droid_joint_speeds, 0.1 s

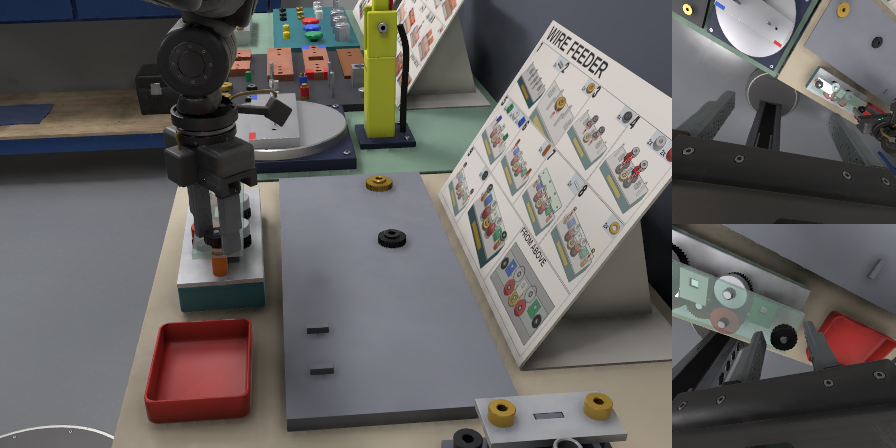R joints 82 61 -108 130 -73 -19 -43, 346 -365 98, 0 0 -100, 34 -94 0, 46. L joints 143 -4 -120 95 -50 49 -167, 457 -10 447, 0 0 -100, 0 -100 0, 110. Torso joints 856. Camera 196 -1110 504, 33 82 -47, 93 -38 -2

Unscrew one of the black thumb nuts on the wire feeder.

[-0.06, 0.01, 0.05, -0.01, -0.01, -0.02, 1.16, 0.59, 0.00, 0.00, 0.00, 0.00, 0.00, 0.00, 0.00, 0.00, 0.000]
